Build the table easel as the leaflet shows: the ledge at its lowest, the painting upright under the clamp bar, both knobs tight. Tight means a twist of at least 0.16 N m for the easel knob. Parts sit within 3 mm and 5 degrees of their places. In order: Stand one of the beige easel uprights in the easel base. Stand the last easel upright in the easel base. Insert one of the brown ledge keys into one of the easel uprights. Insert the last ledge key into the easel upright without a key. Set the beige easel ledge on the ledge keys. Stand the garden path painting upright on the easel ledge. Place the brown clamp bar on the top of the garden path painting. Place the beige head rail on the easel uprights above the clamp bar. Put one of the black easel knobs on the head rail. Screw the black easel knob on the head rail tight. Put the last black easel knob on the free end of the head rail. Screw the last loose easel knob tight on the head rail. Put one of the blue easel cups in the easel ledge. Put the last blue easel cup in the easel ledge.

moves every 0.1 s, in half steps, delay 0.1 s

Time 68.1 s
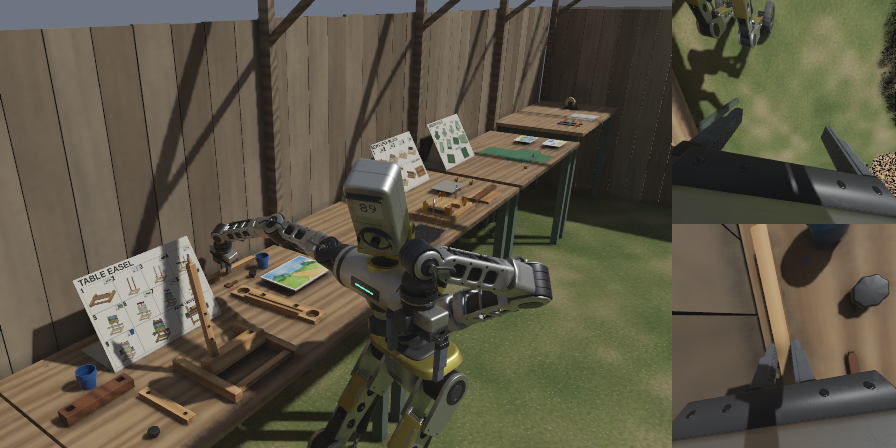C522 R388752751495591541578529445020e450682691 L536659469500600500560500420110e596633497

R510466496501496504500
R518470493504490507500
R528474488510484513500
R537478483513480515500
R534484480509482514500
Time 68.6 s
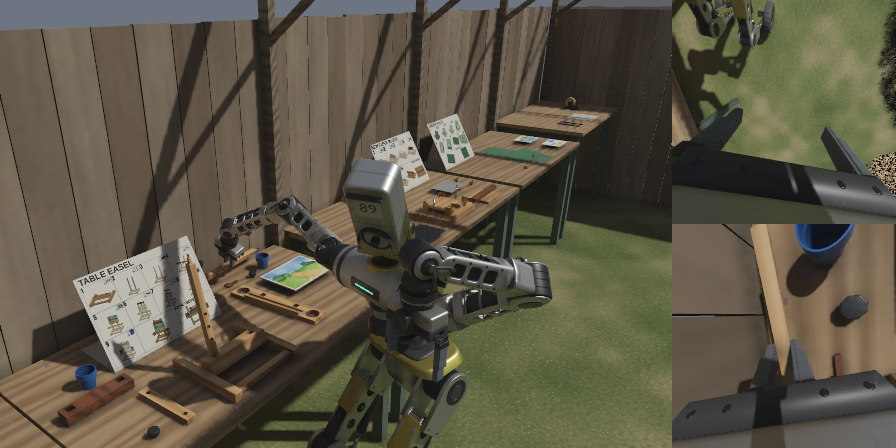C522 R393744749484587546580539454020e461668698 L536659469500600500560500420110e596633497

R525488480507484513500
R518490481507486510500
R515490481507486510500
R515488479509486511500
R515486476509484511500
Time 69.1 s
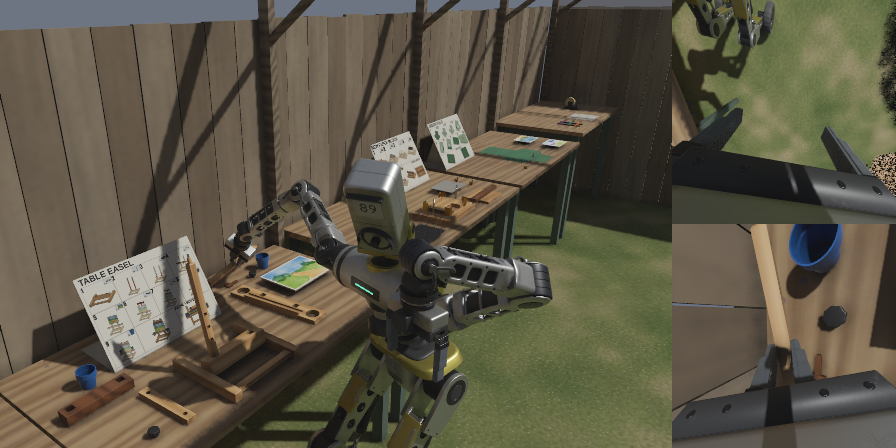C522 R399740744467581549581551470020e473654699 L536659469500600500560500420110e596633497

R515482470510482513500
R514478460511478517500
R514472449516472521500
R515468439520468525500
R512462425523462531500e613556527
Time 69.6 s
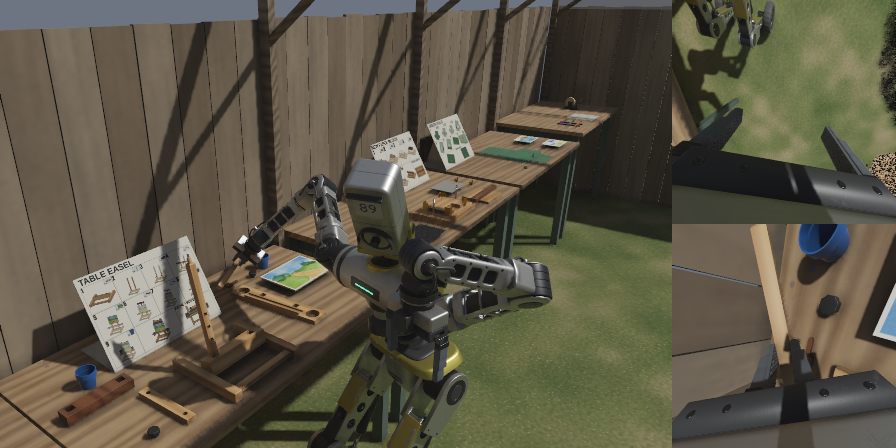C522 R404734732444567548575566495020e487650701 L536659469500600500560500420110e596633497

R508458412524456532500e615574520
R506456408524458532500e600576509
R506456411524460532500e576560499
R506458419521464529500e540512494
R505462426520468525500e507474493
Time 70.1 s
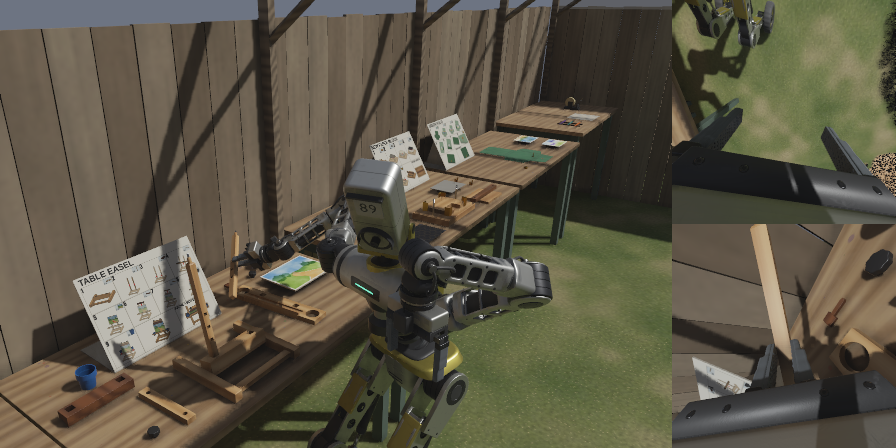C522 R406723708412535532546582535020e515667705 L536659469500600500560500420110e596633497

R506466428519468524500e494468494
R511468426519468524500e496478496
R511466426519468524500e499490499
R509464428520468525500e493492499
R511466426520468525500e479484499
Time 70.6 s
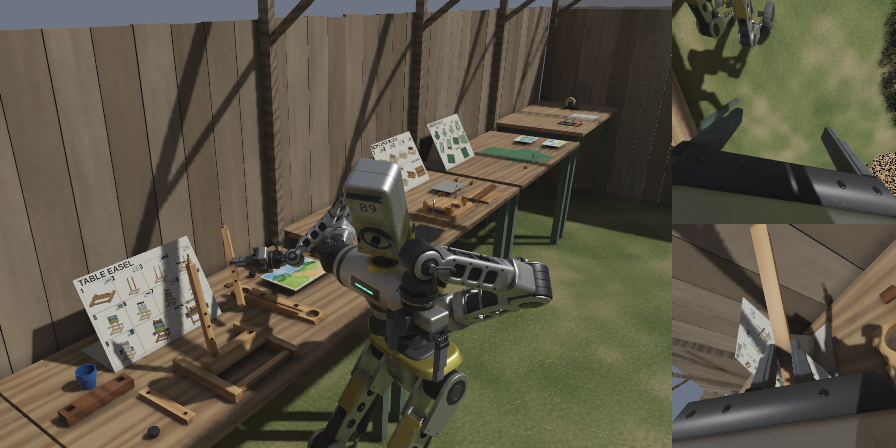C522 R409713688401510508513580559020e515661703 L536659469500600500560500420110e596633497

R512468425519468524500e463476500
R512468425517468525500e452472500
R515468425517468525500e446472498
R516468426519468524500e445474496
R516468429519470524500e445474493
